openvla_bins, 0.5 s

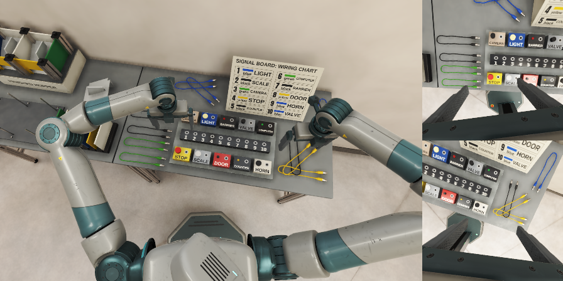R 329 21 875, 0 35 94, 100 -4 2, 128. L -149 -60 965, 0 35 94, 100 -4 2, 128. Base. Camera 1157, 0 -35 -94

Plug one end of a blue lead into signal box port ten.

128 128 128 128 128 128 255 128 128 128 128 128 128 255 150 169 69
